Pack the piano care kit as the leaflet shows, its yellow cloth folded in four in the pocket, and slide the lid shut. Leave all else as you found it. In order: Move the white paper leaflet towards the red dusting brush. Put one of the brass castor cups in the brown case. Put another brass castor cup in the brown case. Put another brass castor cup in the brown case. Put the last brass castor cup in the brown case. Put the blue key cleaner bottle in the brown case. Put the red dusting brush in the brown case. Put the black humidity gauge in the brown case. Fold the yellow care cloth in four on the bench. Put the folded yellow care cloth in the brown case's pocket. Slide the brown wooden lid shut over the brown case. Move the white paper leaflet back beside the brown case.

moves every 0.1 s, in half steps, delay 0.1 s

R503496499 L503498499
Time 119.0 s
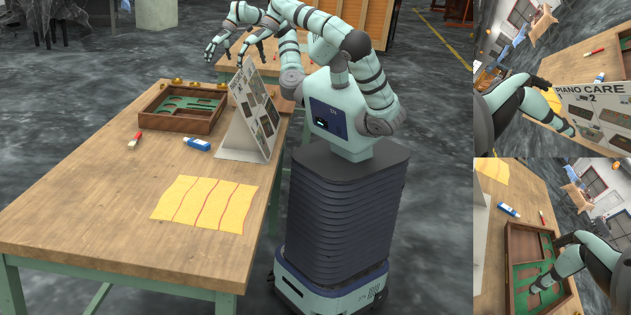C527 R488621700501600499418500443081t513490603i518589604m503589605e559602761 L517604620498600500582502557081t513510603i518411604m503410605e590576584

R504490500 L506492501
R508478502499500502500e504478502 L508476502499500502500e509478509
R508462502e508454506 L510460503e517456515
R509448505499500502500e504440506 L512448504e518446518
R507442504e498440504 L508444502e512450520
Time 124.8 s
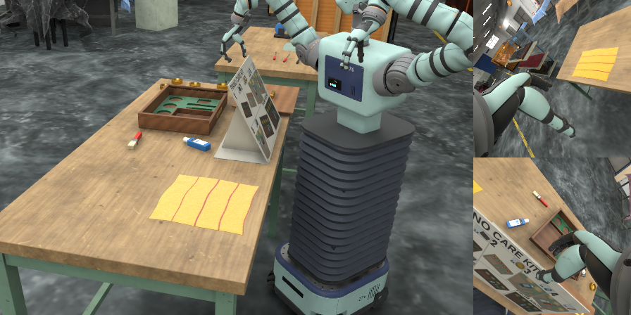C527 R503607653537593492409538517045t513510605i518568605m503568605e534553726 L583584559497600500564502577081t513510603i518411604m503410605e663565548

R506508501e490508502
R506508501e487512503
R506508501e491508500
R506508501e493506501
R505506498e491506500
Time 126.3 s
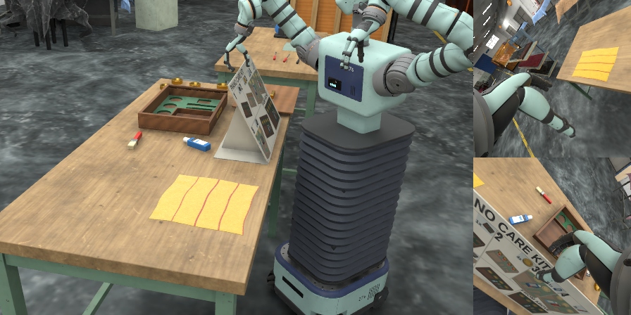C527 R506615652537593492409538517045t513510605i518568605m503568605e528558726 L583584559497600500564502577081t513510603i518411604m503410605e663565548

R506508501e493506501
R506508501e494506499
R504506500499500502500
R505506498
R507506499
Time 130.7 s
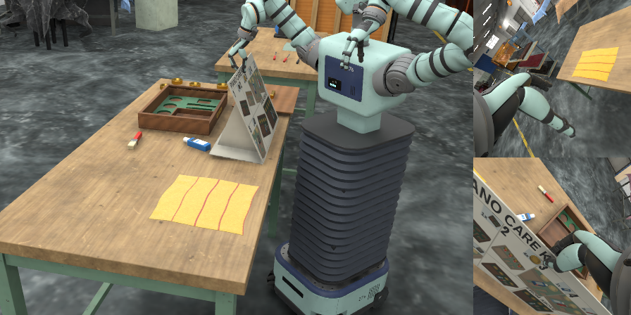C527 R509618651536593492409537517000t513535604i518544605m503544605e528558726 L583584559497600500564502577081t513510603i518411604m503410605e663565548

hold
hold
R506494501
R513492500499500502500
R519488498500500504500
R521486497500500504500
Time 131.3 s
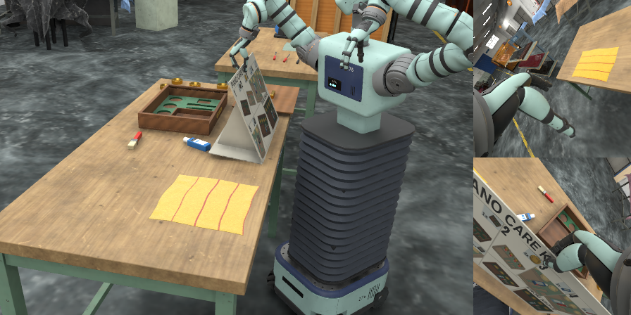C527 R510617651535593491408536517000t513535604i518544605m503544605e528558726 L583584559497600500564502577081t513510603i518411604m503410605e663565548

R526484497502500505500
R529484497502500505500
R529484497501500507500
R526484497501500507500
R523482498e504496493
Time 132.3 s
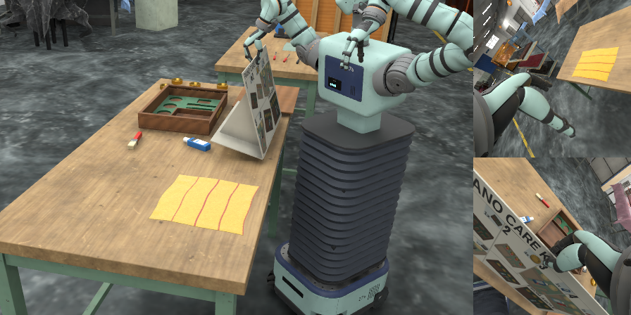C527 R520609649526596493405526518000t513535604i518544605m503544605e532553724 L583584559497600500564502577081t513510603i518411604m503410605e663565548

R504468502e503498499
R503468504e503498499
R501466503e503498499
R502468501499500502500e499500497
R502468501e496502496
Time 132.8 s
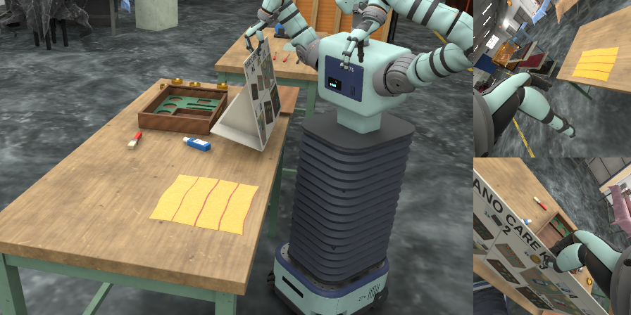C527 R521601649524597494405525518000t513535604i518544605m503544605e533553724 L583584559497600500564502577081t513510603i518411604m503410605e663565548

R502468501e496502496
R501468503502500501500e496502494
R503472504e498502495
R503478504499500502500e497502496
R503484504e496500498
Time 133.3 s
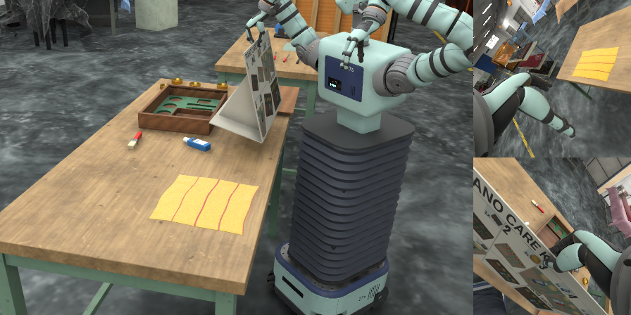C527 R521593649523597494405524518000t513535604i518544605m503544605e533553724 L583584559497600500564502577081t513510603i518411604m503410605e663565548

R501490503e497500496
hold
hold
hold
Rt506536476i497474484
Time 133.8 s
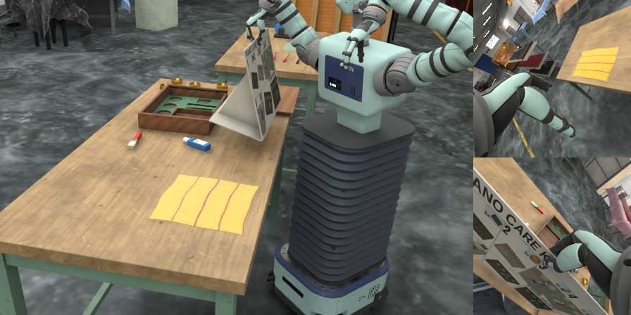C527 R521592649523597494404523518000t513535604i518544605m503544605e532553724 L583584559497600500564502577081t513510603i518411604m503410605e663565548

B503503500
B508507500
B513512500
B518518500
R502496492 B523523500
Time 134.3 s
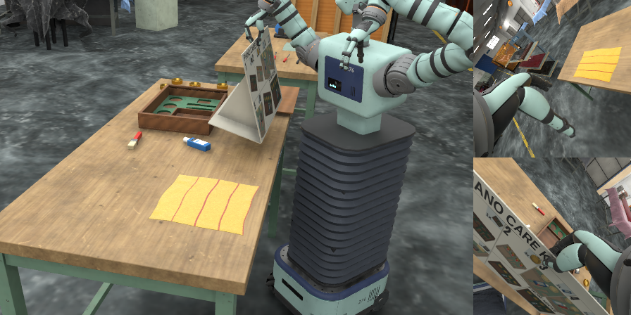C527 R519592645523597493404524518000t514535604i518544605m503543605e531553719 L582584555497600499564502577081t513510603i518411604m503410605e661565544

L504500493500500500500 B528527500
B533531500
B537535500
B541538500
B544541500
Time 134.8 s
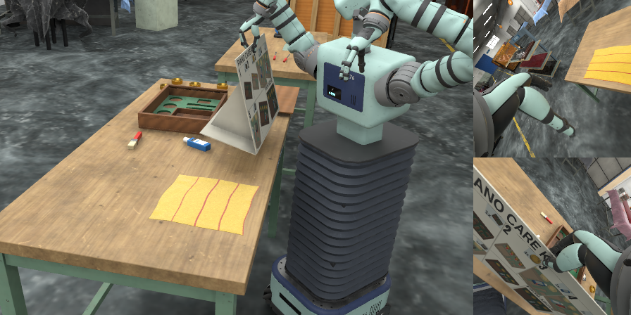C527 R514592620523597493404523518000t514535604i518544605m503543605e527553697 L577584530497600499564502577081t513510603i518411604m503410605e657565522

B546544501
B548546501
B550547500
B551548500
B551549500
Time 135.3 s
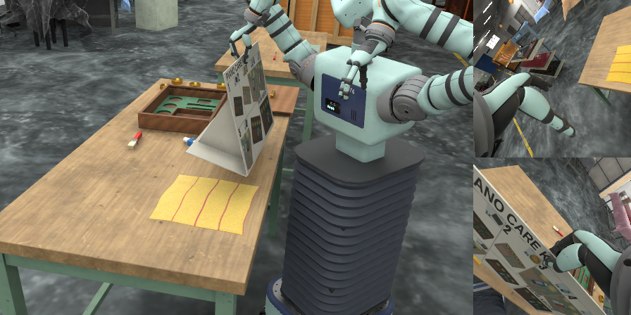C527 R507592584523597494404523517000t514535604i518544605m503543605e519553662 L569584494497600499564502577081t513510603i518411604m503410605e649565487

B551549500
B550547500
B548546501
B547544501
B544542500
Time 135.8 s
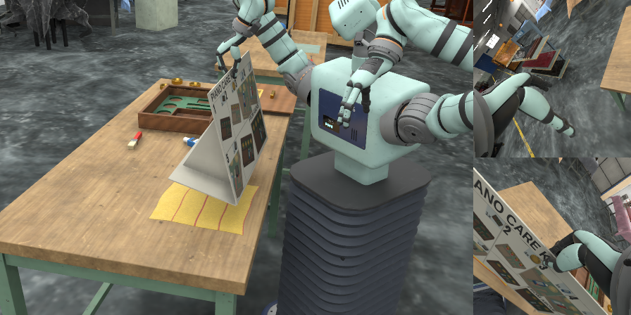C527 R498592546523597494404523517000t514535604i518544605m503543605e511553625 L561584457497600499564502577081t513510603i518411604m503410605e641565450

B541539500
B538536500
B533532500
B529527500
B524523500
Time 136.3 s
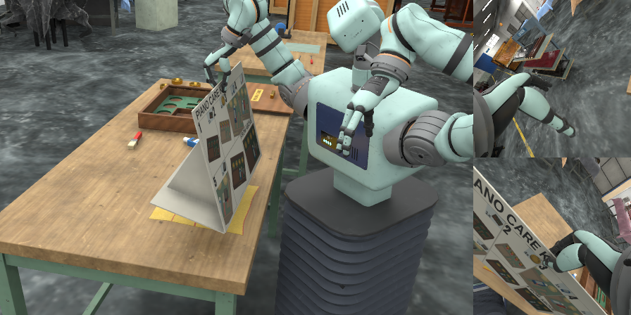C527 R492592517523597494404523517000t514535604i518544605m503543605e504553595 L555584428498600500564502577081t513510603i518411604m503410605e635565420

B519518500
B514513500
B509508500
hold
Rt504536476
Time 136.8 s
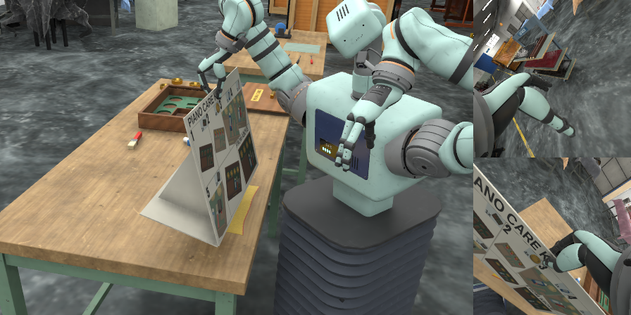C527 R490592507523597494404523517000t514535604i518544605m503543605e501553582 L552584417497600500564502577081t513510603i518411604m503410605e632565407

hold
hold
hold
hold
R494496504
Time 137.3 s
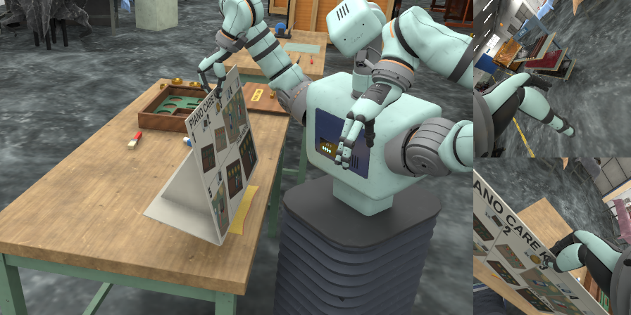C527 R490592507523597494404523517000t513535604i518544605m503543605e501553582 L552584418497600499564502577081t513510603i518411604m503410605e632565407

R487496509
R477498515
R469498518
R463498520501498503500
R458498521
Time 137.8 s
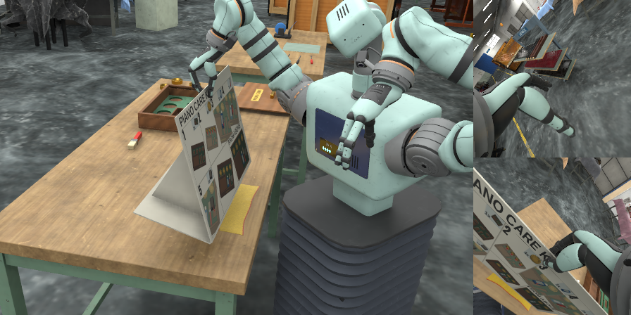C527 R483592510523597494404523517000t513535604i518544605m503543605e500555584 L552584418497600499564502577081t513510603i518411604m503410605e632565407

R458498521
R458498521e485520512
R458496521e483520512
R458496521
R461496520501498503500
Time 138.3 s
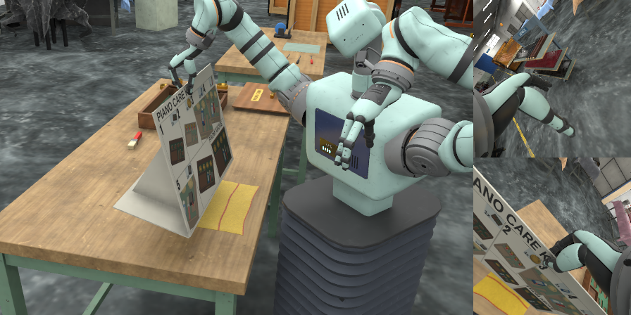C527 R471593515522597494404523517000t513535604i518544605m503543605e496559588 L552584418497600499564502577081t513510603i518411604m503410605e632565407

R461498520
R461498519
R461498519
R461498519501500503500
R461496520
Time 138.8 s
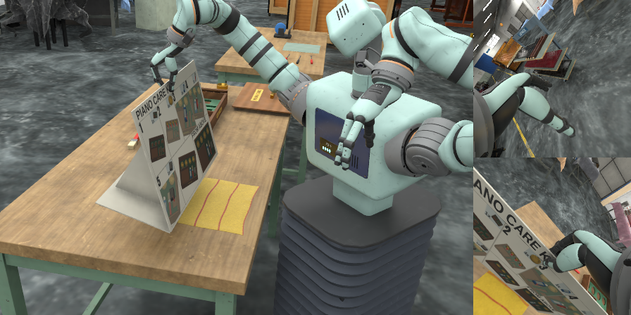C527 R458593521521598495404521516000t513535604i518544605m503543605e494563591 L552584418497600499564502577081t513510603i518411604m503410605e632565407

R461494520499498502500e489516504
R461496520
R461498520501500503500
R461496520
R461496520
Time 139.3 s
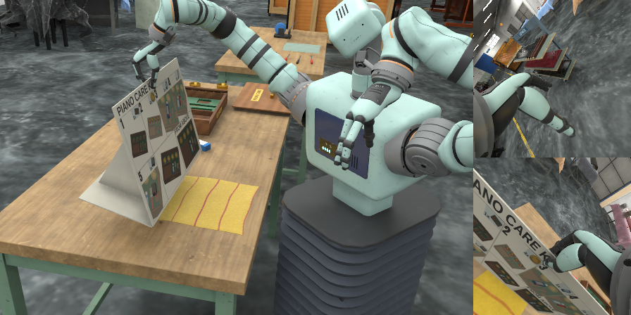C527 R447594526520598495403520515000t513535604i518544605m503543605e492566592 L552584418497600499564502577081t513510603i518411604m503410605e632565407

R461498519499498502500
R461500520501498503500
R459498519
R459496519
R461496520e488514494
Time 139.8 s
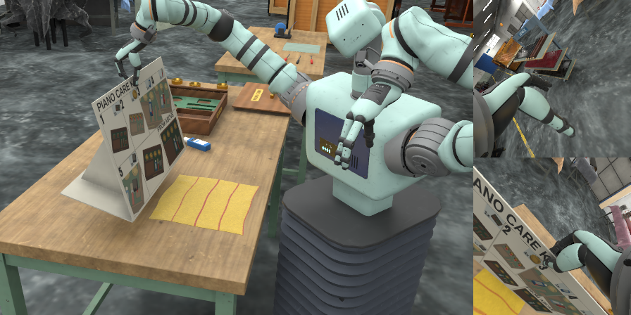C527 R435594531519598496403520514000t513535604i518544605m503543605e491568591 L552584418497600499564502577081t513510603i518411604m503410605e632565407

R461498520500498504500e488514494
R462500521
R466502519
R470506514
R476516512
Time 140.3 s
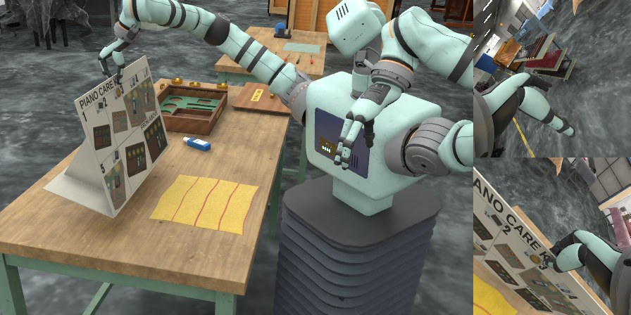C527 R424595536518598496403519513000t513535604i518544605m503543605e488570589 L552584418497600499564502577081t513510603i518411604m503410605e632565407

R482522509
R490530506
R497536505e502502505
R500536504e504498504
R500532500e500502504
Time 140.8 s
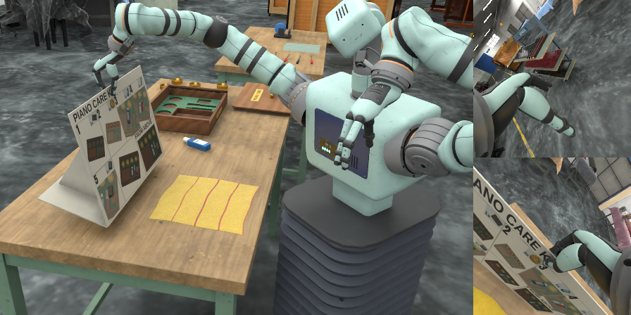C527 R420605538518598496403518513000t513535604i518544605m503543605e487572590 L552584418498600499564502577081t513510603i518411604m503410605e632565407

R501524498
R504516502
R504508502
hold
hold
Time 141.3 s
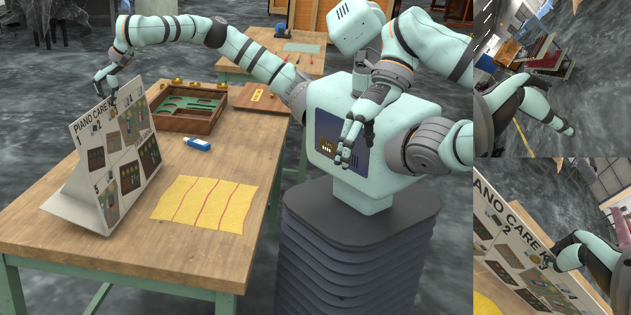C527 R419611538518598496403518513000t513535604i518544605m503543605e487573591 L552584418497600499564502577081t513510603i518411604m503410605e632564407

hold
hold
hold
R504492500
hold
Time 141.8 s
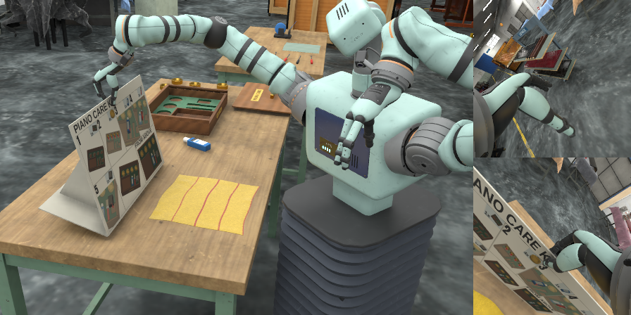C527 R419611538518598496403518513000t513535604i518544605m503543605e487573591 L552584418498600499564502577081t513510603i518411604m503410605e632564407

R504494500
hold
hold
hold
R501498503
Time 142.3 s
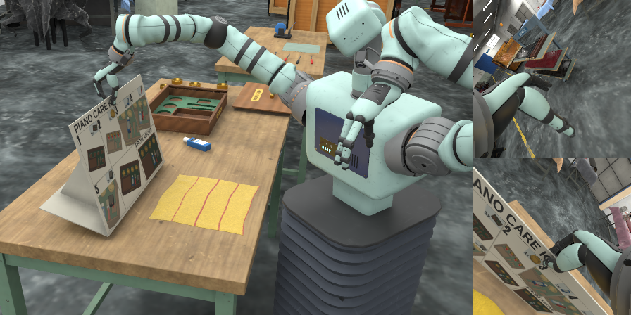C527 R419611537518598496403518513000t513535604i518544605m503543605e487573591 L552584418498600499564502577081t513510603i518411604m503410605e632564407

R500500504
R498502504
R496502503
R496502504
R496502504
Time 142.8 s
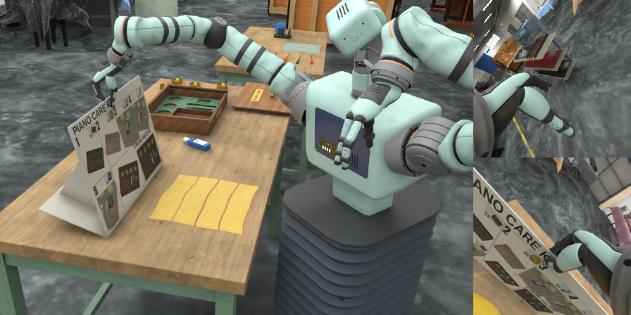C527 R418612538518598496403518513000t513535604i518544605m503543605e487573591 L552584418497600499564502577081t513510603i518411604m503410605e632564407

R496502504e500496491
R496502504
R494504504
R494506504
R494506504
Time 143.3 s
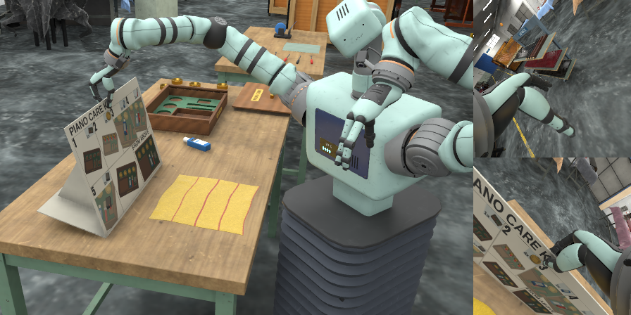C527 R416613539518598496403518513000t513535604i518544605m503543605e487573590 L552584418497600499564502577081t513510603i518411604m503410605e632565407

R504494500
R509494500
hold
hold
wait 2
R501496503
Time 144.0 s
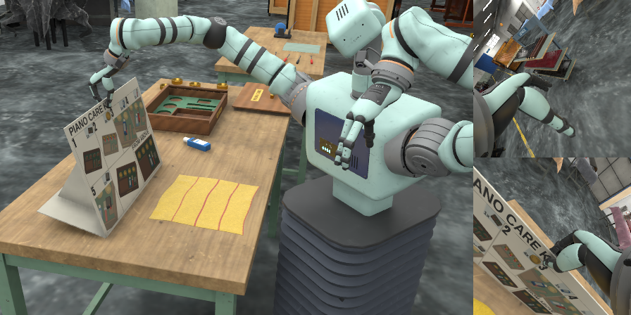C527 R416613539518598496403518513000t513535604i518544605m503543605e487573590 L552584418497600499564502577081t513510603i518411604m503410605e632565407

R498498504
R496498503
R495498502
R492500503499500502500
R492500503
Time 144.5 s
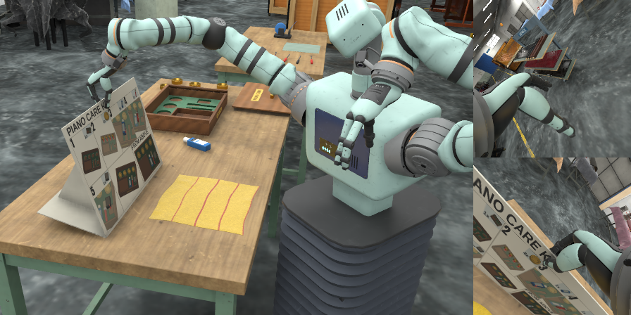C527 R414614539518598496403518513000t513535604i518544605m503543605e487573589 L552584418497600499564502577081t513510603i518411604m503410605e632565407

R494498504
R494500504
R492500503
R492500503t504535477i498473483m501484490
R494500504
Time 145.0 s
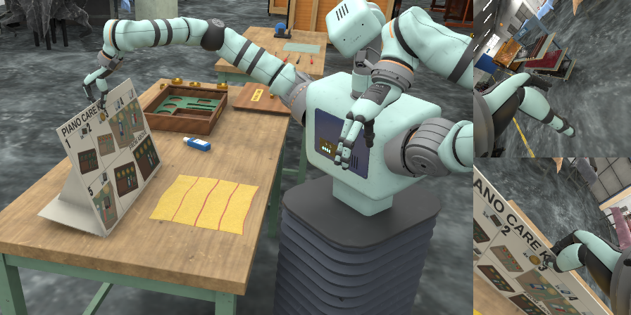C527 R411615540517598496402518513000t513535604i518544605m503544605e486574588 L552584418497600499564502577081t513510603i518411604m503410605e632565407

R494502504
R494502504
R492502503
R492502503
R495502502
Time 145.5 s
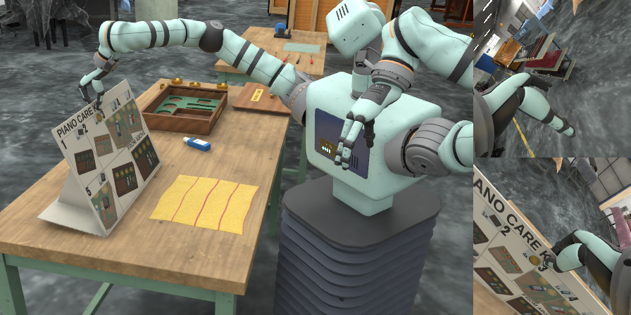C527 R408616541517598496402518513000t513535604i517544605m504544605e485575586 L552584418497600499564502577081t513510603i518411604m503410605e632565407

R494502504
R494502504
R492502503
R493502501
R495504502500500500500
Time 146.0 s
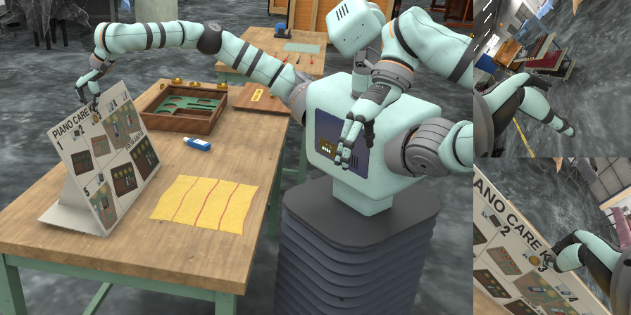C527 R405617541517598496403518513000t513535604i517544605m504544605e484576584 L552584418497600499564502577081t513510603i518411604m503410605e632565407

R495504502
R495504502
R493504501500500500500
R492504503
R492504503500500500500
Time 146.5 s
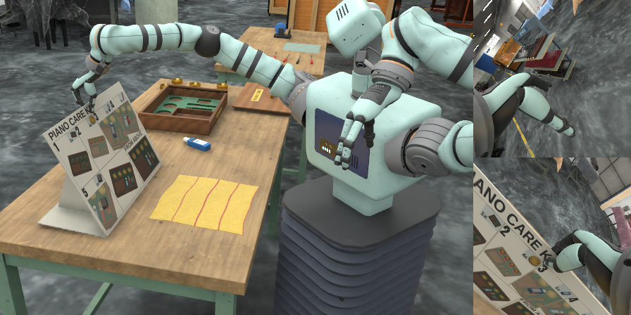C527 R403618542518598496403519513000t513535604i517544605m504544605e483577581 L552584418497600499564502577081t513510603i518411604m503410605e632565407

R495502502
R497500501
hold
hold
R504498500500500500500
hold
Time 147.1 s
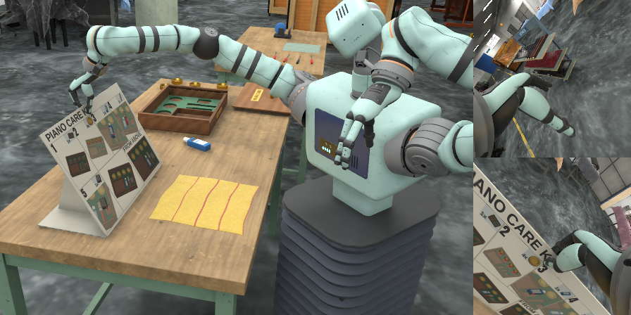C527 R401619542519598495403519513000t513535604i517544605m504544606e482578579 L552584418497600499564502577081t513510603i518411604m503410605e632565407

hold
R502496501
hold
R504496500
hold
hold
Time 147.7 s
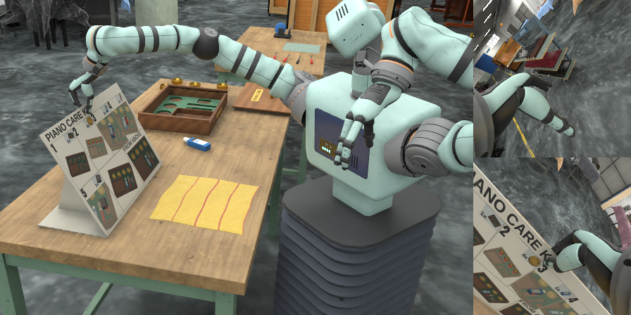C527 R401619542519598496403519513000t513535604i517544605m504544606e482578579 L552584418498600499564502577081t513510603i518411604m503410605e632565407

hold
Rt505534478i498473482
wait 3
Rt504533480i498474484m501484490
Rt501517493i499487494m500492496
Rt500499500i501500500m501500500
Ri500501500m500501500
Rt500499500i499501500m500502500
Rt500499499i499501499m500502499
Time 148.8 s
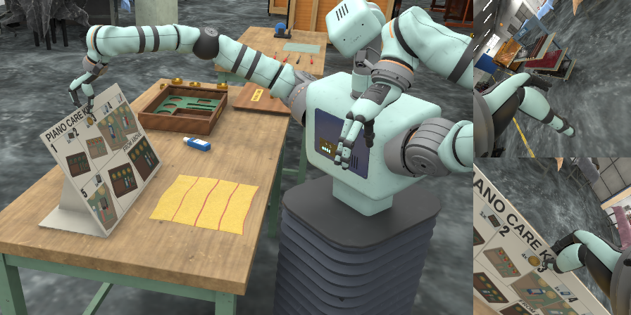C527 R401619542519598496403519513000t513533604i519547606m504546606e482578579 L552584418497600499564502577081t513510603i518411604m503410605e632565407

Rt500497499i499502499m501503499
Rt500490500i500509499m501509499
Rt500486501i500516499m500513500
Rt500483501i499522498m499516500
Rt500486500i499518499m499514500
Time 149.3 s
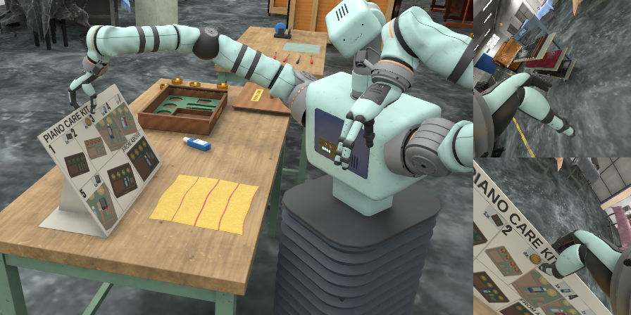C527 R401619542519598496403519513023t513522604i518559605m504557605e482578579 L552584418497600499564502577081t513510603i518411604m503410605e632565407

Rt500491500i500507501m500508500
Ri500499501
Rm500501500
hold
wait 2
R502488501501500503500t500497500i500502501m500503500
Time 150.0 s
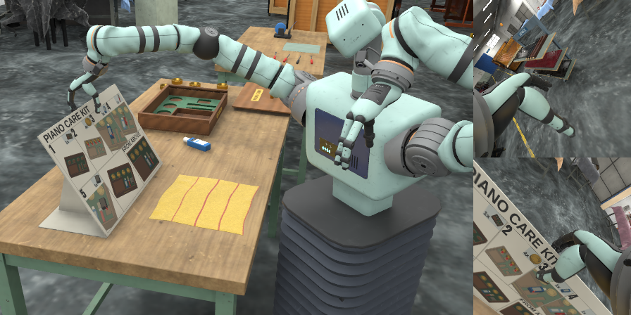C527 R401619542519598496403519513045t513511604i517569605m504568605e482578579 L552584418497600499564502577081t513510603i518411604m503410605e632565407

R499478502500500504500t500491500i500508501m500509500
R497466501501500507500t500488500i500511500m500512500
R499458502503500508500
R513454502502500510500
R528454503502500510500
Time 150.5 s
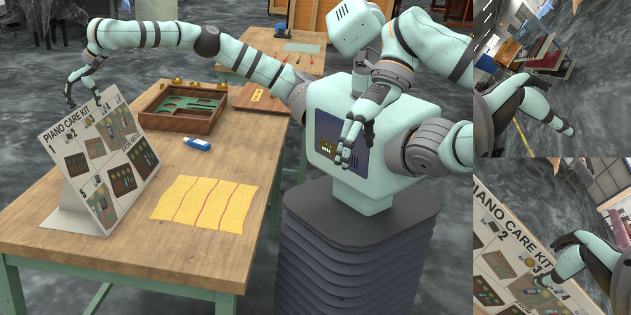C527 R400613542514599497402514513066t513500605i517579605m504579606e483576578 L552584418498600499564502577081t513510603i518411604m503410605e632565407

R540460505502500510500
R549468505502500510500
R554476509501500507500
R556484513501500503500
R557488515
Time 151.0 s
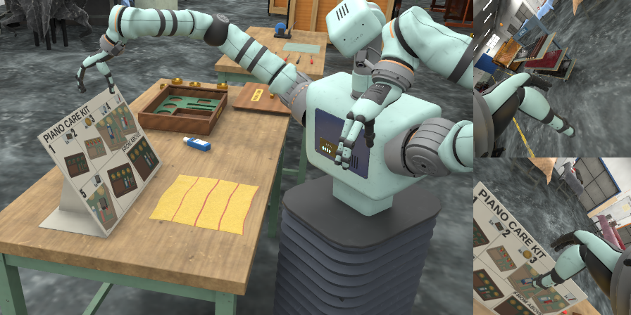C527 R411604543504600498401504513070t513498604i517580605m504581605e489571591 L552584418497600499564502577081t513510603i518411604m503410605e632565407

R559490516500500500500
R560490519
R559490521500500500500
R558492518502500501500
R559494516
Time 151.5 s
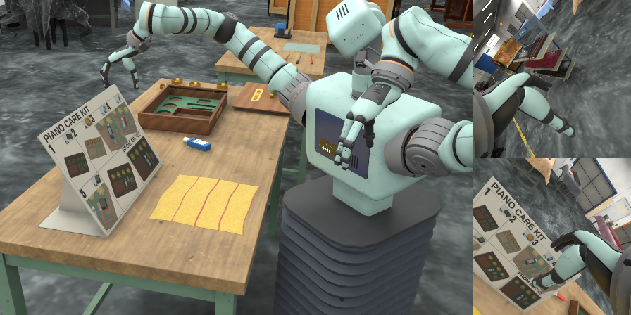C527 R426601548502600498401502513070t513498604i517580605m504581605e495572606 L552584418498600499564502577081t513510603i518411604m503410605e632565407

R559492516500500500500
R556490517500500500500
R554492516
R551496515501500498500
R539496511
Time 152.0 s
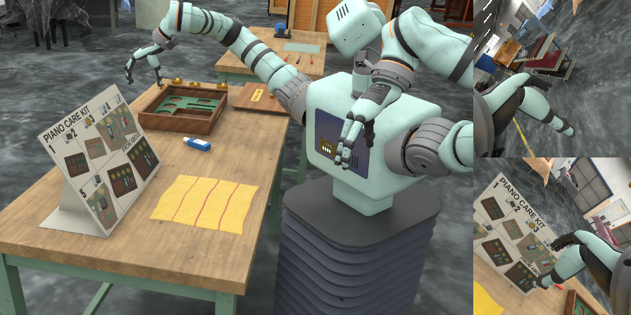C527 R441600552500600498401500513070t513498604i517580605m504581605e499578615 L552584418498600499564502577081t513510603i518411604m503410605e632565407

R528496507500500500500
hold
hold
hold
R504498502
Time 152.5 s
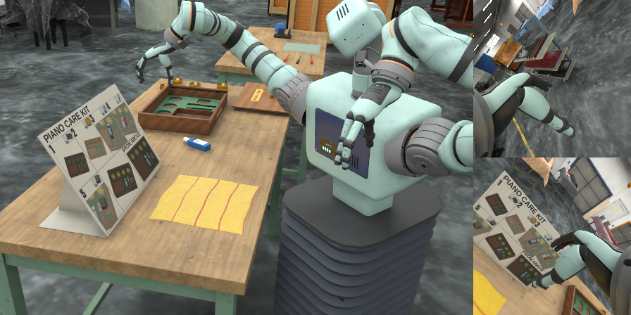C527 R447600554499600498401500513070t513498604i517580605m504581605e500580618 L552584418497600499564502577081t513510603i518411604m503410605e632565407

hold
B498498500
B494494500
B489489500
R503496508500500500500 B484484500
